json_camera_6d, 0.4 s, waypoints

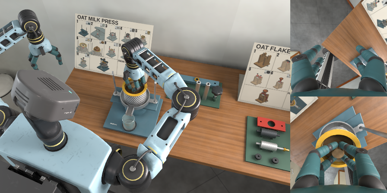R -46 -48 1165, 0 61 79, 70 56 -43, 0, tips 19 -9 129, 19 7 131, -19 11 131, -19 -10 131. L -423 -143 1135, 2 60 80, 87 -40 29, 84, tips 18 50 131, 19 -50 131, -19 -50 131, -19 50 131. Base. Camera 1083, -2 -60 -80
{"right": {"position": [-0.046, -0.048, 1.165], "rotation": [0.710, -0.559, 0.429, 0.704, 0.561, -0.434], "gripper": 0.000, "thumb": [0.019, -0.009, 0.129], "index": [0.019, 0.007, 0.131], "middle": [-0.019, 0.011, 0.131], "ring": [-0.019, -0.010, 0.131]}, "left": {"position": [-0.423, -0.143, 1.135], "rotation": [-0.492, -0.690, 0.531, 0.870, -0.400, 0.286], "gripper": 0.084, "thumb": [0.018, 0.050, 0.131], "index": [0.019, -0.050, 0.131], "middle": [-0.019, -0.050, 0.131], "ring": [-0.019, 0.050, 0.131]}, "base": [0.000, 0.000, 0.000]}

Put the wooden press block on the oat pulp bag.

{"right": {"position": [-0.043, -0.059, 1.137], "rotation": [0.731, -0.543, 0.412, 0.682, 0.578, -0.447], "gripper": 0.051, "thumb": [0.019, -0.032, 0.131], "index": [0.019, 0.034, 0.130], "middle": [-0.019, 0.030, 0.131], "ring": [-0.019, -0.034, 0.130]}, "left": {"position": [-0.423, -0.143, 1.135], "rotation": [-0.492, -0.691, 0.530, 0.870, -0.400, 0.287], "gripper": 0.083, "thumb": [0.018, 0.050, 0.131], "index": [0.019, -0.050, 0.132], "middle": [-0.019, -0.050, 0.131], "ring": [-0.019, 0.050, 0.131]}, "base": [0.000, 0.000, 0.000]}
